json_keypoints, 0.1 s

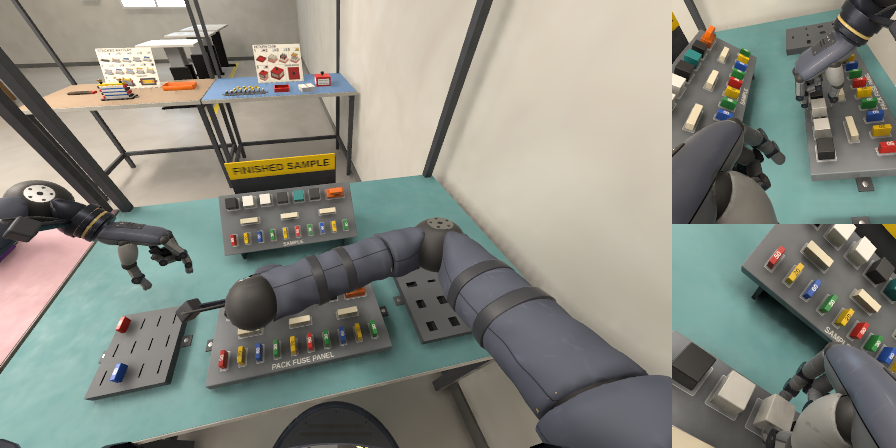R 376 149 57, 0 0 -100, 98 19 0, 12, tips 16 28 124, 15 64 125, 7 45 63, -10 43 56, -22 42 51. L 387 354 140, -37 -20 -91, -49 87 0, 42, tips 15 -8 124, 15 -86 125, 6 -44 74, -10 -40 66, -22 -39 59. Base. Head 0 45. Camera 131 0 550, 71 0 -71, 0 -100 0
{"right": {"points": [375.5, 149.7, 177.1, 360.2, 146.1, 57.1, 391.6, 152.2, 57.1], "thumb": [15.7, 27.6, 124.3], "index": [15.2, 64.5, 125.0], "middle": [6.7, 44.5, 63.1], "ring": [-10.1, 42.5, 56.1], "little": [-21.8, 42.0, 51.1]}, "left": {"points": [431.3, 378.7, 249.2, 371.8, 381.1, 140.6, 401.7, 327.3, 140.4], "thumb": [14.8, -8.1, 124.1], "index": [15.0, -85.6, 125.1], "middle": [6.2, -43.6, 74.4], "ring": [-9.8, -40.1, 65.7], "little": [-21.5, -39.0, 59.2]}, "base": [0.0, 0.0, 0.000], "head": [0.002, 0.786]}

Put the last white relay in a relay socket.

{"right": {"points": [375.7, 150.0, 171.9, 366.2, 147.4, 51.9, 385.8, 151.3, 52.0], "thumb": [18.8, 58.1, 112.4], "index": [20.3, 35.6, 113.1], "middle": [6.7, 44.6, 63.5], "ring": [-10.5, 42.0, 56.5], "little": [-21.3, 41.6, 51.1]}, "left": {"points": [431.6, 378.5, 249.1, 372.0, 381.1, 140.6, 401.8, 327.3, 140.3], "thumb": [14.8, -7.9, 124.1], "index": [15.1, -85.4, 125.1], "middle": [6.1, -43.1, 74.8], "little": [-21.4, -39.0, 59.3]}, "base": [0.2, 0.0, 0.000]}
